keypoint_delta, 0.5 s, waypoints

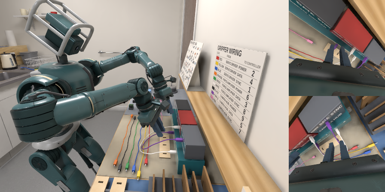R 60 363 551, 41 91 8, -40 26 -88, 18. L 122 361 727, 36 92 -17, 28 -28 -92, 18. Base. Camera 506, 0 36 93, 100 1 0

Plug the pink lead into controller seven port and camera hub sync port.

R523500618493510445467504463 L509491668503512567472503551 B500500500
